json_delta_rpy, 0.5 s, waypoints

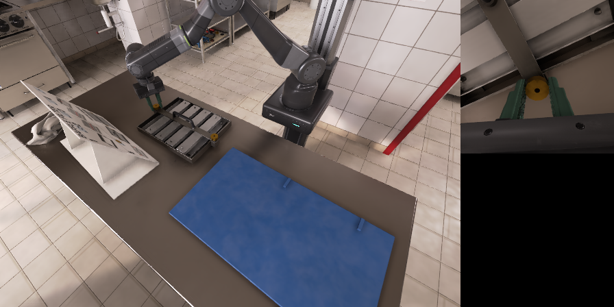R 503 -488 928, 0 0 -100, 93 -37 0, 28. Base. Camera 923 223 1510, -51 -37 -78, -57 82 -2

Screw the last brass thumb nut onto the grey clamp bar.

{"arm": {"position": {"x": -0.4, "y": -0.4, "z": -0.1}, "rotation": {"roll": 0.0, "pitch": 0.1, "yaw": -63.2}, "grip": 0.00}, "base": {"forward": 0.0, "left": 0.1, "turn_left": 0.0}}
